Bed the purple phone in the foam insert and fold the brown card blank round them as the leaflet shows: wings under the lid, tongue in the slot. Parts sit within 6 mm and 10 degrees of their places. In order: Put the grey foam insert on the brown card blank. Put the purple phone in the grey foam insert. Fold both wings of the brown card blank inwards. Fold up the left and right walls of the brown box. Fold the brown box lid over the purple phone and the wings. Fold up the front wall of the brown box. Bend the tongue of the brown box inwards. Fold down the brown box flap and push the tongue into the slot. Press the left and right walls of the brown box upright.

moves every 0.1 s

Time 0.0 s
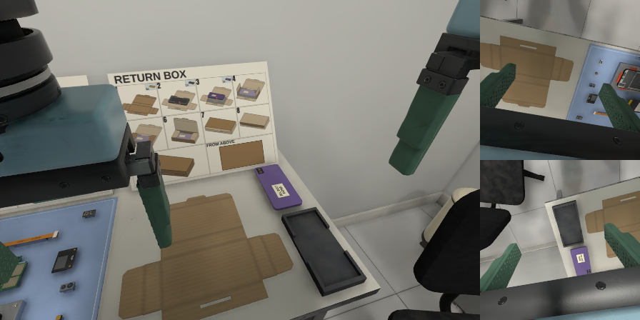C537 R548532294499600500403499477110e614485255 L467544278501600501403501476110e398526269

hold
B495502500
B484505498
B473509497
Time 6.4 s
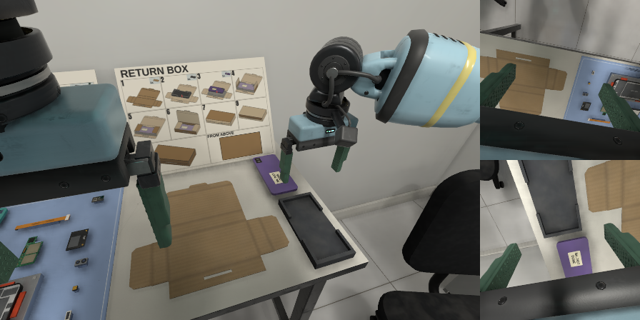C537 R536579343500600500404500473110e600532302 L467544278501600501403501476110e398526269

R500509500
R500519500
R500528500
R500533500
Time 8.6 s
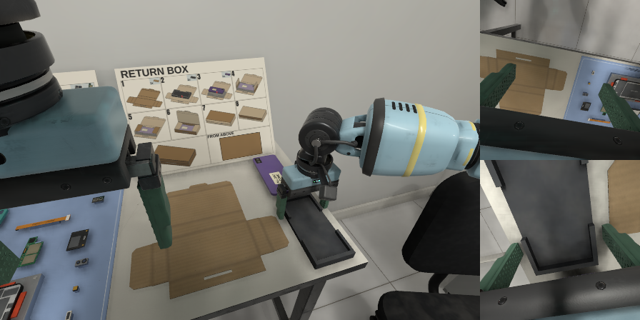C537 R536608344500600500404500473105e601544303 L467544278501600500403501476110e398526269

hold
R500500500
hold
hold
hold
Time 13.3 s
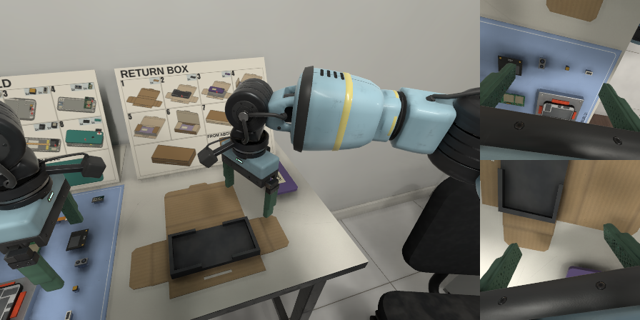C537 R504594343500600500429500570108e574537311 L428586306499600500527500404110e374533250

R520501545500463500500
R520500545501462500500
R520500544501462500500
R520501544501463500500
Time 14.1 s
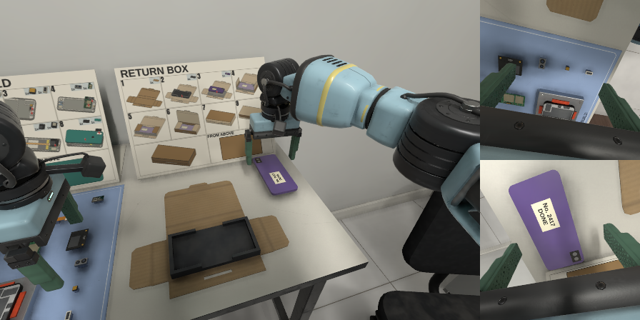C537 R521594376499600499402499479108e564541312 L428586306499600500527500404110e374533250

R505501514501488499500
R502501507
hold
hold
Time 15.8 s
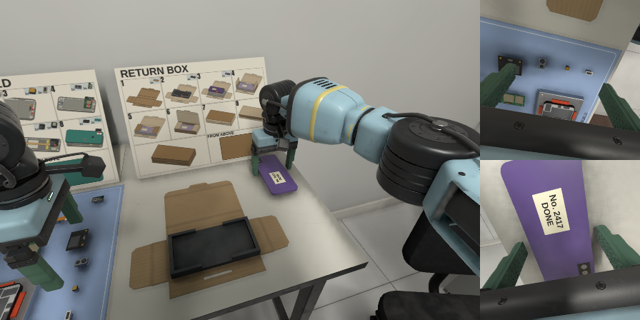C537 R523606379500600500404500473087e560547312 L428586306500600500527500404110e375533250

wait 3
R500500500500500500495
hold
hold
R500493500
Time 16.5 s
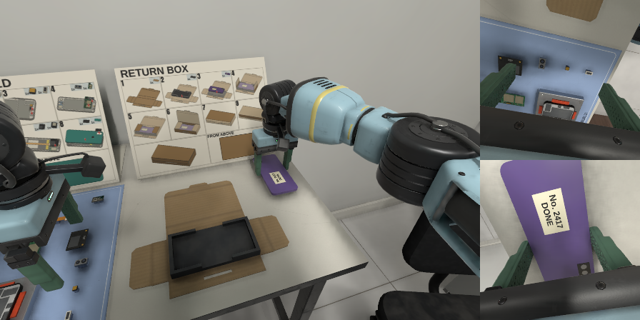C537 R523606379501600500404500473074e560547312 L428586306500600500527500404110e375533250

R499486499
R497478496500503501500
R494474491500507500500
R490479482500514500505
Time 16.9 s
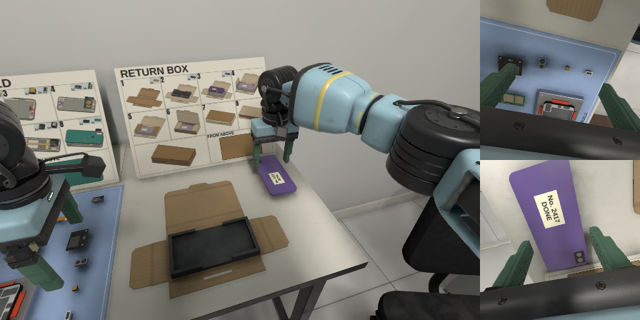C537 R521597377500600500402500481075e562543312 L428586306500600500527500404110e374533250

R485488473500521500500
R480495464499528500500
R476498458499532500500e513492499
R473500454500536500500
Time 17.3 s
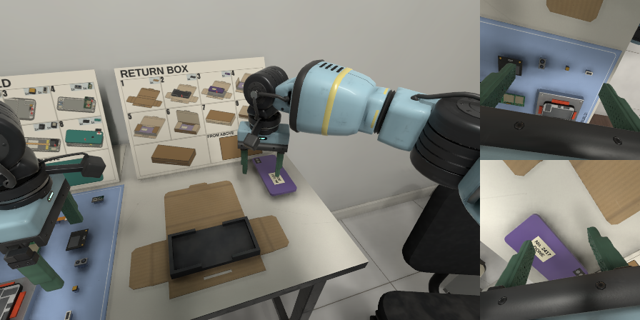C537 R511595361501600500403501523070e570540312 L428586306500600500527500404110e374533250

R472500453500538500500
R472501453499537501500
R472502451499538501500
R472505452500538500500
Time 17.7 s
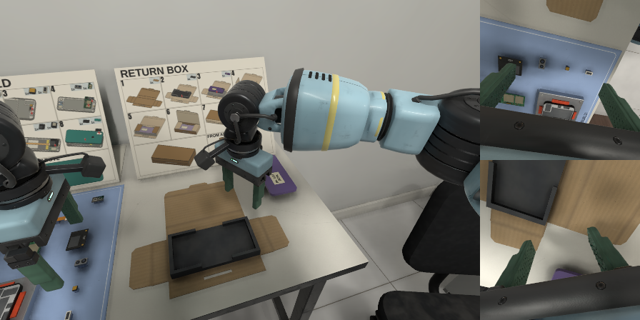C537 R499595341500600500430500572070e571538311 L428586306500600500527500404110e374533250

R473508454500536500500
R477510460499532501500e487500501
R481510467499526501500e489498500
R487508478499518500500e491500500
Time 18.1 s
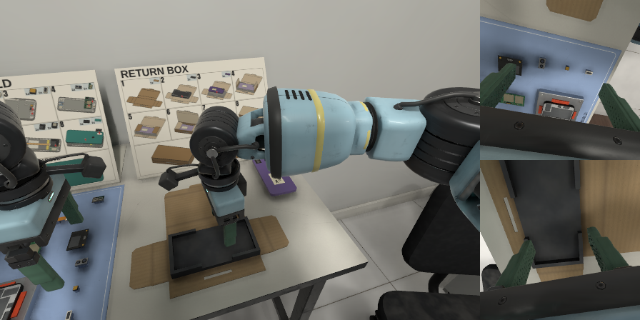C537 R489600325500600500467500594070e565538312 L428586306500600500527500404110e374534250

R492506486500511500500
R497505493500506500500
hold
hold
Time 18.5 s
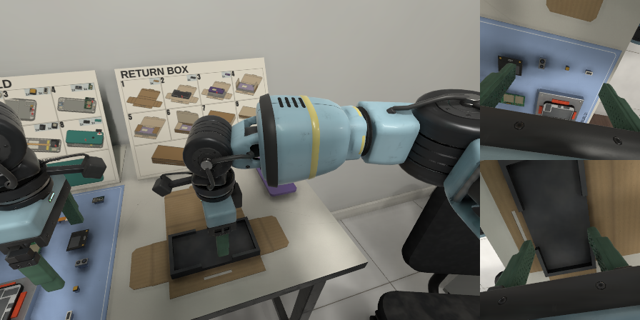C537 R488601322500600500474500597070e564538312 L428586306500600500527500404110e374533250

R499495500
R500491501500499500503
R502487505500497500500
R506485510500493500510
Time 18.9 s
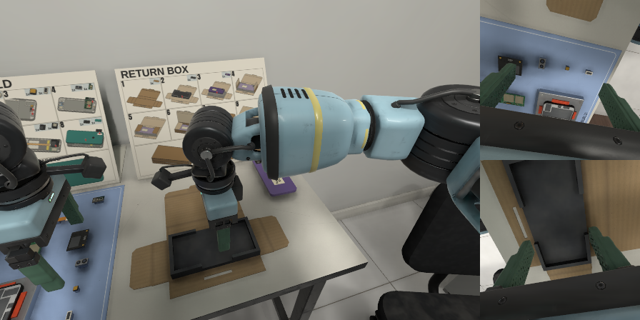C537 R488597324500600500471500596079e564537312 L428586306500600500527500404110e375533250

R511488518500486500500
R516492527500479500511
R521497536500472500500
R525499544500466500510
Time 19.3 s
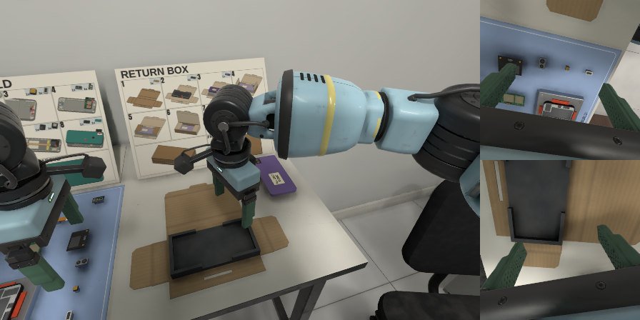C537 R496594337500600500440500580100e569537312 L428586306500600500527500404110e375533250

R527501546500464500500
R528501547500463500505
R527500547500463500500
R526500546501463500500
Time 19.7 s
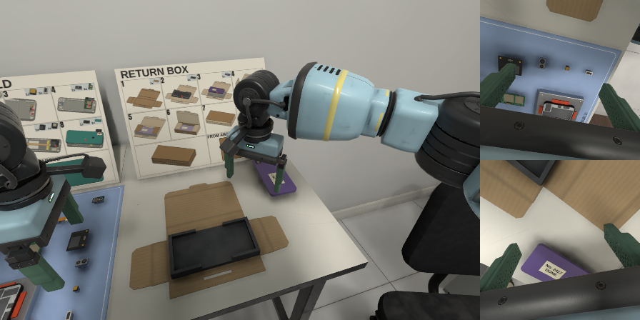C537 R508594357499600499407500537109e571539312 L428586306499600500527500404110e374533250

R526501545501464500500
R525503544500465499500
R522504539500468499500
R518505533501473500500
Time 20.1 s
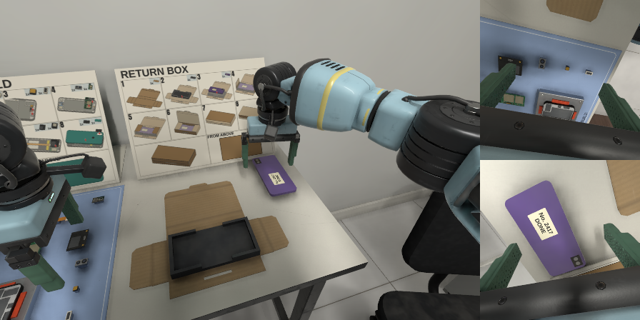C537 R519595374500600499401500489109e566541312 L428586306499600500527500404110e375533250

R513504524501481500500
R508503515501488500500
R503502507501494500500
hold
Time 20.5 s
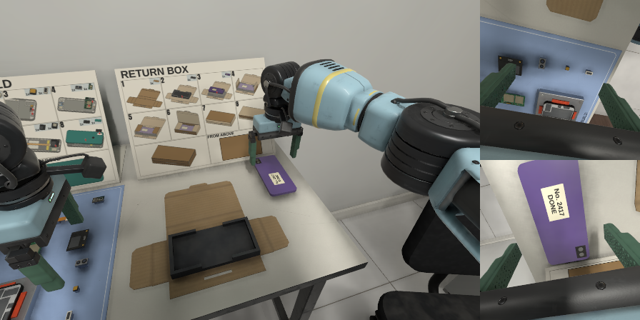C537 R523596379500600500404500473109e560543312 L428586306499600500527500404110e375533250

hold
R499505499
R498511499500501500494
R498515499
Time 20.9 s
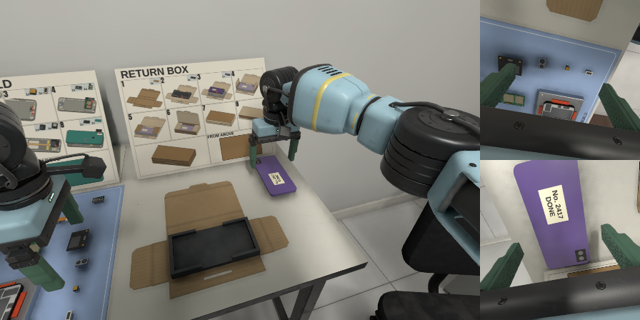C537 R522600379500600500403500474103e561544312 L428586306500600500527500404110e374533250

R499516500500501500489
R500515500
R500514499
R500510500
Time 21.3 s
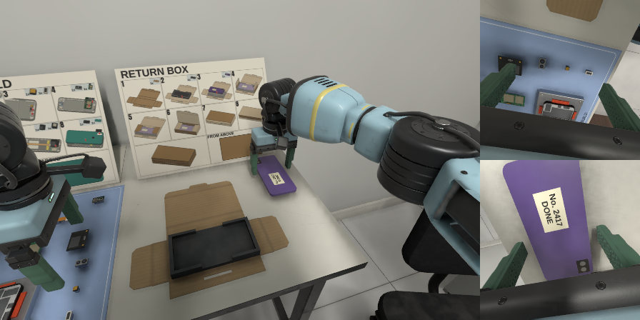C537 R522606379500600500403500475092e560547312 L428586306500600500527500404110e374533250

R500506500
hold
R500501500
R501500500500500500474
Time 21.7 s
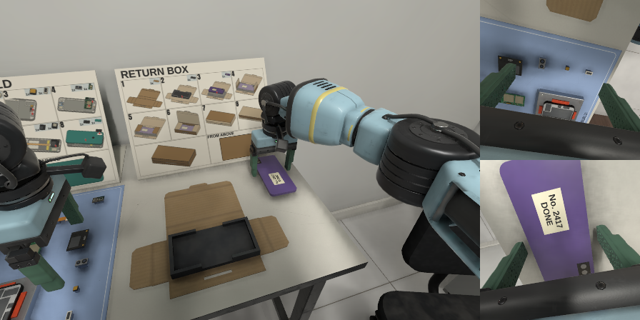C537 R522607379500600500403500475092e560548312 L428586306500600500527500404110e374533250

R500500500
hold
hold
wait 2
R500493500
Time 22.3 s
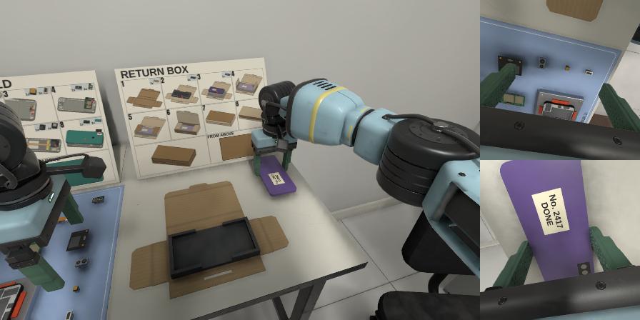C537 R522607379500600500403500475074e560548312 L428586306500600500527500404110e374533250

R500486499
R498478496500503500500
R495474491500507500500
R490478482500514500500
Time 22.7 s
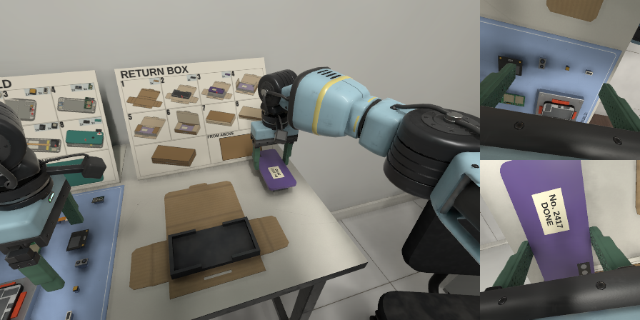C537 R521599377500600500402500479074e563544312 L428586306500600500527500404110e374533250

R484486473500521500500
R479494465500527500500e518491498
R476498459499532500500
R475499454499535500500
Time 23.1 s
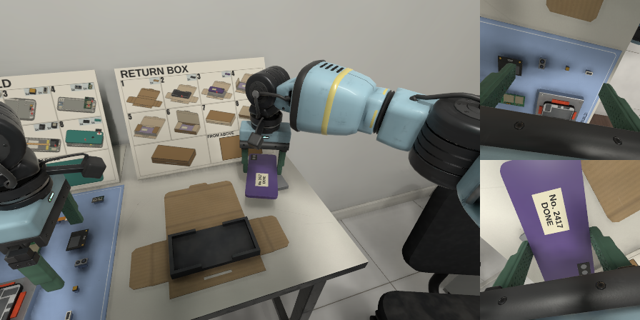C537 R512595363500600500402500518074e570540312 L428586306500600500527500404110e374533250

R474499453499536500500
R473500453500537500500
R472501453500538500500
R472504453499537501500
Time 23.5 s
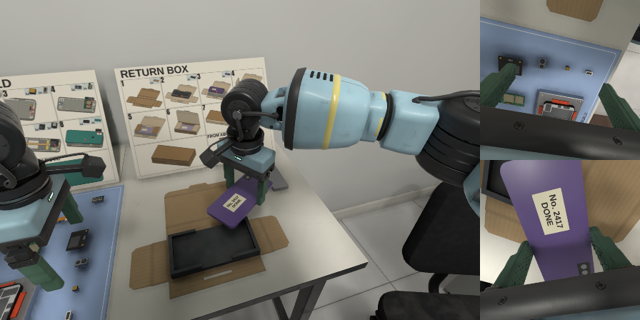C537 R500596343501600501426500567074e570538312 L428586306500600500527500404110e374533250

R473507454499536501500e488499501
R477509460499531500500e486499501
R482509468500525500500e487501501
R487508477500518500500e492500500
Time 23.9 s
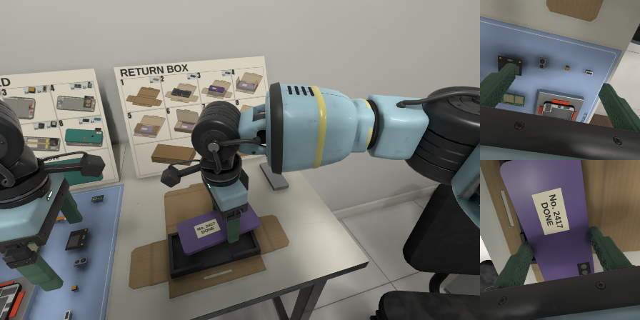C537 R490598326500600500464500593074e565537312 L428585305500600500527500404110e375533250

R492505486500511501500
R496503494499506501500
R499502498499502500500
hold
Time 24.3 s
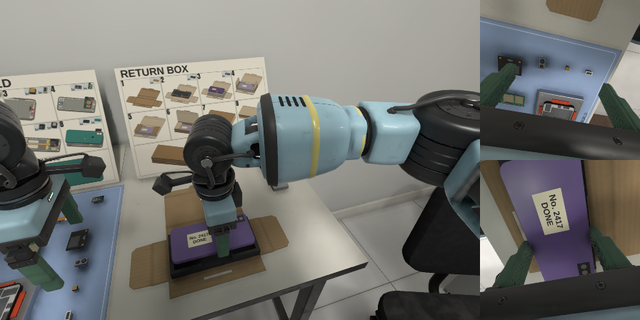C537 R488601322500600500474500597074e564538312 L428586306500600500527500404110e374533250

hold
R498502500504500504500
R497504500506500507500
R498505500505500506500
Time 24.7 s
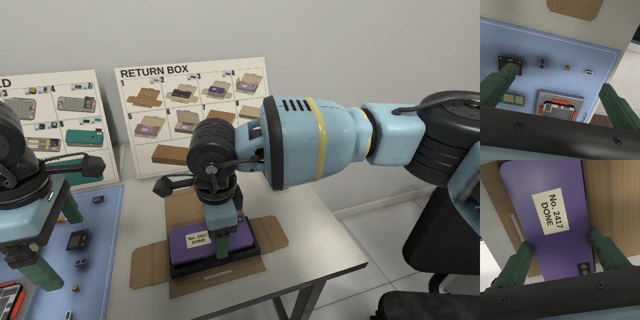C537 R487602322495600505474494596074e566539312 L428586306500600500527500404110e375533250

R499504501
R499504500501500501500
R500503500
R502502499
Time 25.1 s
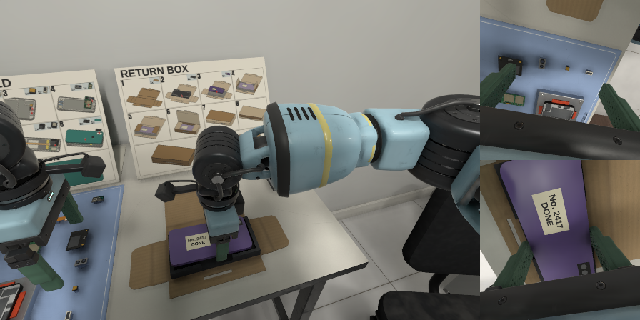C537 R487604322493599507474491596074e567540312 L428586306500600500527500404110e375533250

R503501499
R503501499499500499500
R501503499497500497500
R500504500496500496500
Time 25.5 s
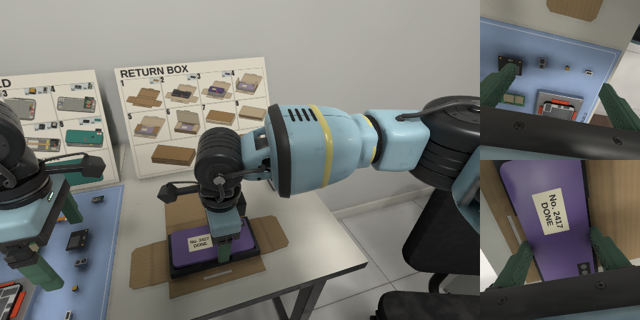C537 R487605322494600505474494596074e567540312 L428586306499600500527500404110e374533250

R499505500496500495500
R498503500497500496500
R497502499498500498500
R497502499
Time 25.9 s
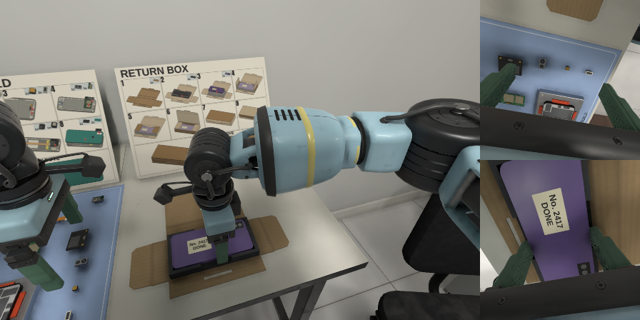C537 R487607322500600500474500597074e563541312 L428586306499600500527500404110e375533250

R499503500
hold
hold
hold
R500499500
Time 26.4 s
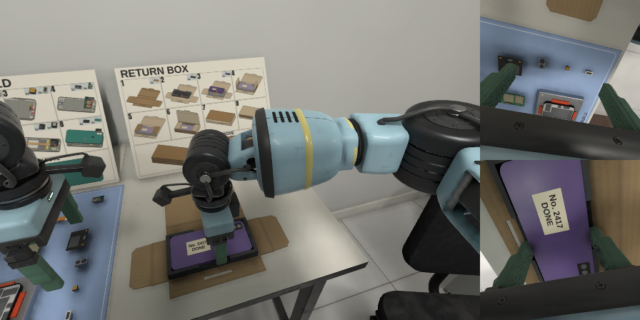C537 R487607322500600500474500597074e562542312 L428586306500600500527500404110e375533250

R500499500500500500515
hold
hold
hold
R500499500 L501501500
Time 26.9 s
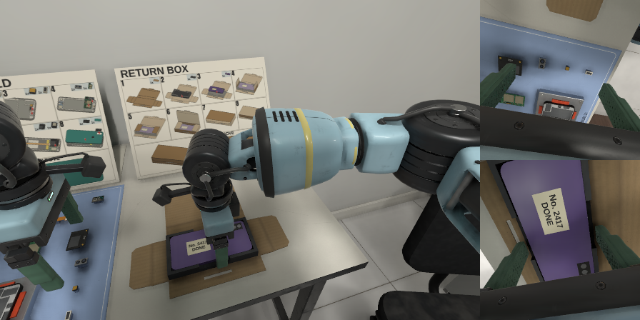C537 R487607322500600500474500597089e562542312 L428586306500600500527500404110e375533250

R500493500 L504503501
R502487500500500500507 L508506502
R510482503 L514511505
R522482506500500499518 L519516507
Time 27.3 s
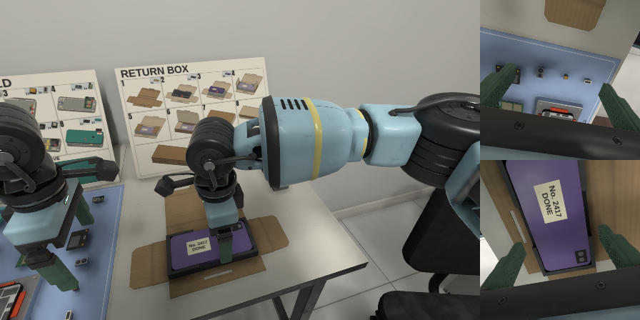C537 R490601323500600500474500597103e565539312 L433589307500600500527500404110e377534253

R538489511 L522519507
R550498515 L524520508500501500500
R556503517e550500491 L524520508e516507517
R555505516e548501488 L522519507e515505515
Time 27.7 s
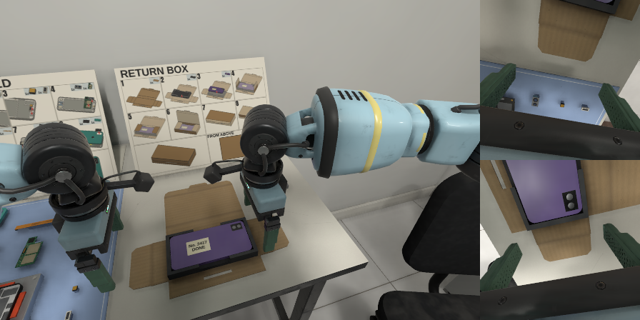C537 R511600329500600500474500597108e582538309 L442598310499600500526500404110e383538260

R543504512e537502489 L516513505
R529503508e524503492 L510509503
R514501504e511500496 L504504502
hold
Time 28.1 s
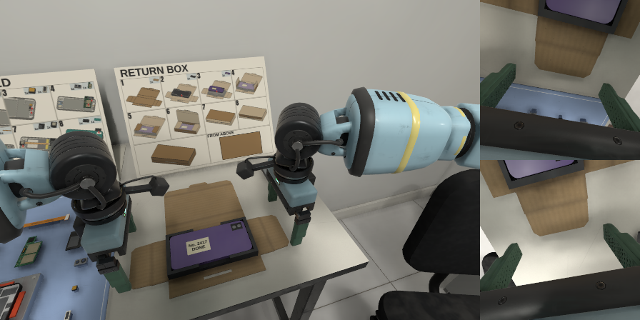C537 R522601331500600500474500597108e594539305 L446601311499600500526500404110e387539263

hold
hold
R500507500500500500497 L500505498500500500495
R500513500500499500494 L500511497500500500492
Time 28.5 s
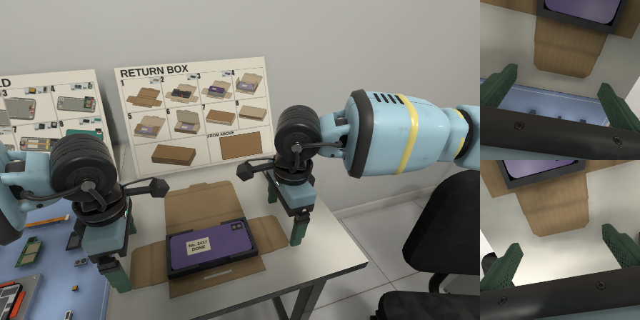C537 R522603331500600500474500597102e594539306 L446602311500600500526500404102e387539264

R500515500 L500513497
R500513500 L500512498
R500511500 L500511498
R500511500 L500511499
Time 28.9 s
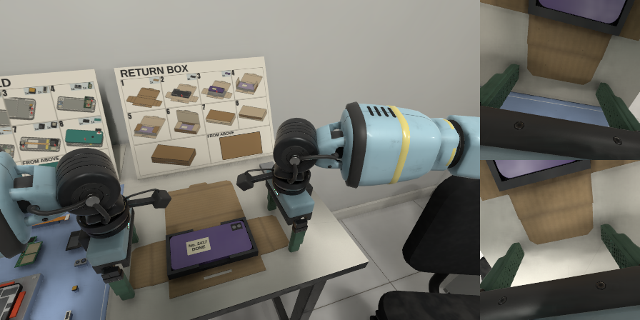C537 R522608332500600500473500596102e594542306 L446607310500600500526500404102e386542263

R500510500 L500509500
R500507500 L500507500
R500503500 L500504500
hold
R500503500
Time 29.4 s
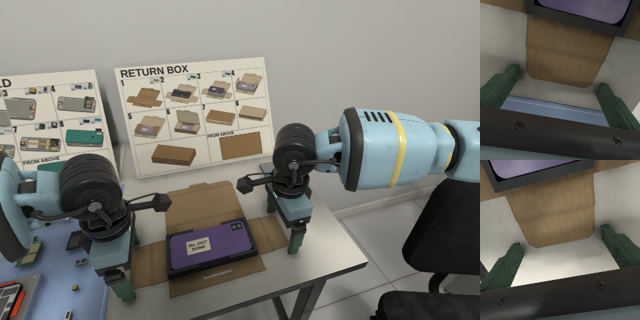C537 R522610332500600500473500596101e593543306 L446609310500600500527501404102e386544264

R500503500500500500503 L500504500499500500503
R500503500500500500503 L500504500499500500503
R500503499500500500488 L500504501500500500488
hold
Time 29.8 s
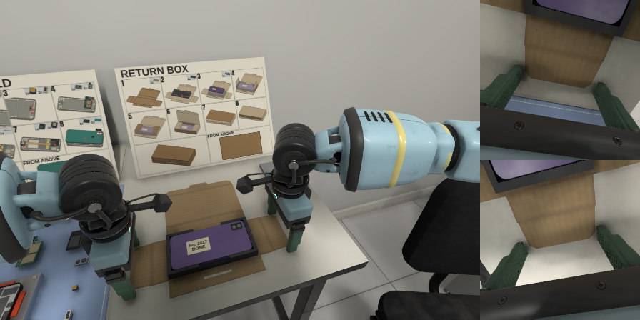C537 R522610332500600500473500596092e593543306 L447609310500600501526501404092e386544264

hold
hold
hold
R500503501500500500484 L500504501499500500485
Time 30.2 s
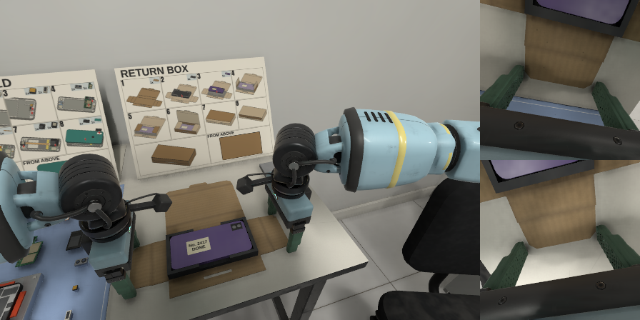C537 R522610332500600500473500596086e593543306 L446609310500600500526501404086e386544264

hold
hold
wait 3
R500496500499500501500 L501497501500499499500
R499489500499500502500 L502490501500499498500
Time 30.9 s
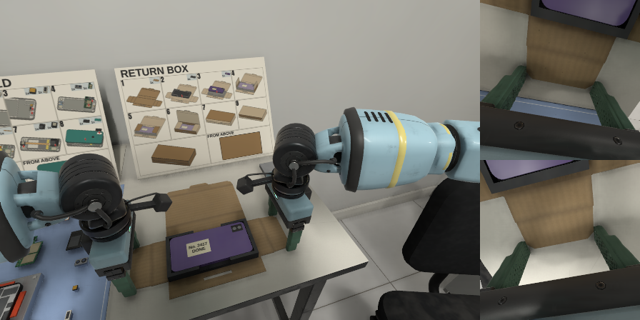C537 R522610331500600500473500596085e594543306 L446609310500600500527500404085e386543263

R496484500499500503500 L504484501500500497500
R494483498499500504500 L506483501501500496500
R492484498499500505500 L508483502501500495500
R490485497499500505500 L510484503501500494500
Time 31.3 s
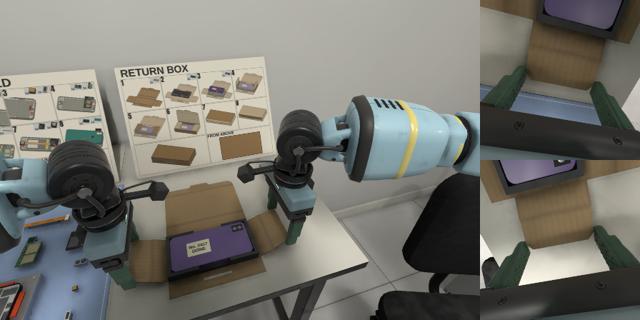C537 R520603331495600498473501596085e595541305 L448602311505600501527500404085e385541263

R487485497499500506500 L513485504502500494500
R484487496499500507500 L516487505502500493500e503495502
R481492495498500507500 L518492506502500493500
R480497495498500506500 L519497506502500494500
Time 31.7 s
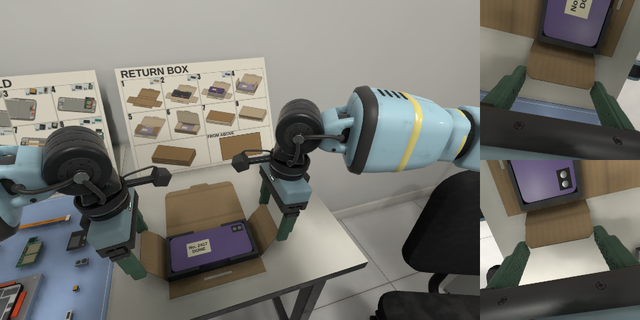C537 R514598330487599496474500596085e594541306 L454597313513599503527500404085e386540263

R480501494499500505500 L521501506502500495500
R479503494499500505500 L521502507502500495500
R482505495499500505500 L519504506502500495500
R486509496498500504500e495502502 L515509505501500496500
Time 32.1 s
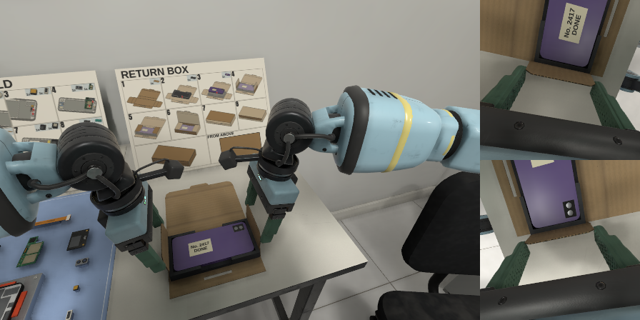C537 R506597328480598495474499596085e591542308 L462596315520598506527500404085e389542266

R490513497498500503500e495505502 L510513503501501497500
R493514498499500502500e498506501 L506515502500501498500
R498513499499500502500e500508500 L501517501500500499500
R501511500499500502500 L497516499500500499500
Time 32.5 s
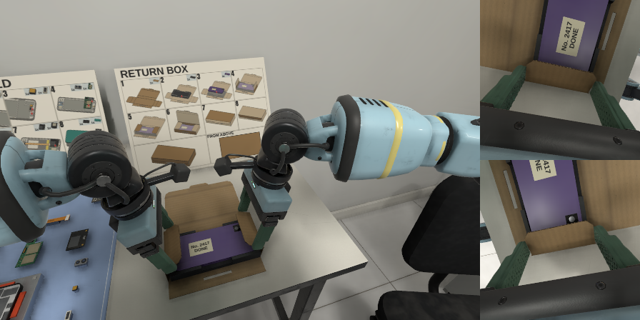C537 R503601327476597494473500596085e590543307 L465600316524597507527500404086e390544266

R503509501499500503500 L496511499500500497500
R504509501498500504500 L496509499501500495500
R505509501497500508500 L496509499502500491500
R505508502496500512500 L495509498503500488500
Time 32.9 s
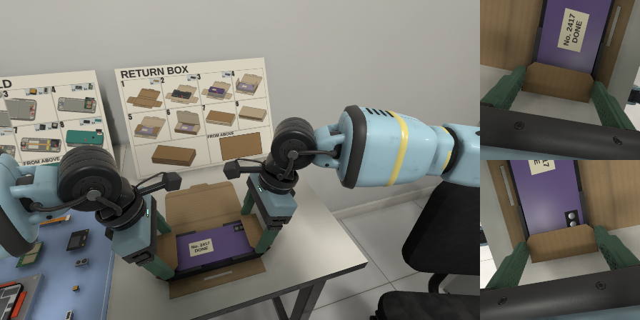C537 R505604327469595492473500596086e594547306 L463604315531595509527500404086e385548263

R503506501496500513500 L496507499503500487500
R502505501497500511500 L498506499503500489500
R501504500498500507500 L500505500502500493500
hold
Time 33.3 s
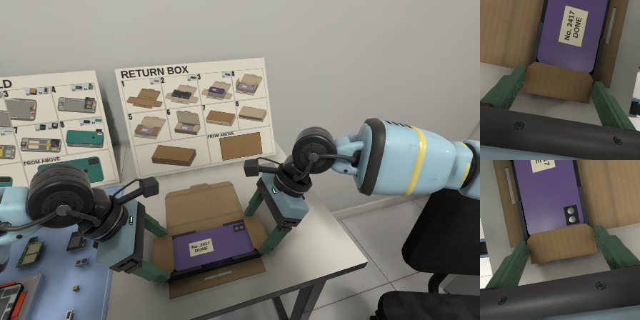C537 R507606328455588488473500596086e601552302 L462605315545588513527500404086e379554257

hold
hold
hold
hold
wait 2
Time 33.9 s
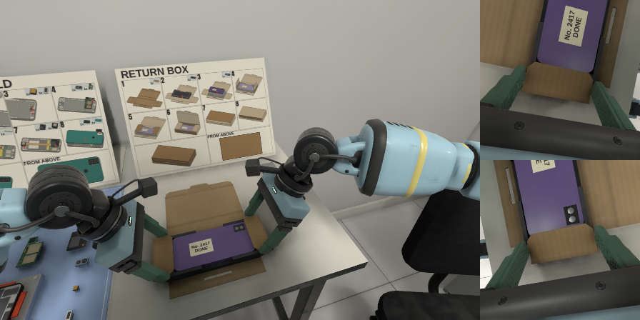C537 R507606328455588488473500596086e601552302 L461605315545588513527500404086e379554257

hold
hold
hold
hold
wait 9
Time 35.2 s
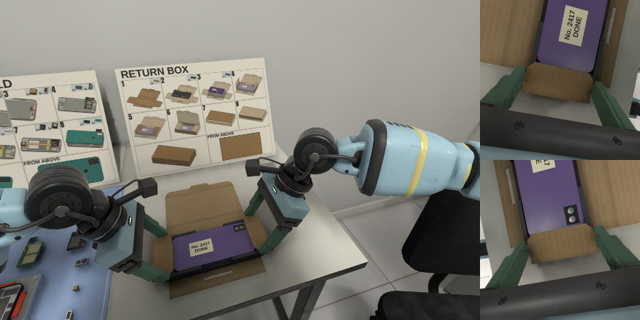C537 R507606328455588488473500596086e601552302 L461605315545588513527500404086e379554257

hold
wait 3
R499503500500500500517 L502503500500500500517
hold
hold
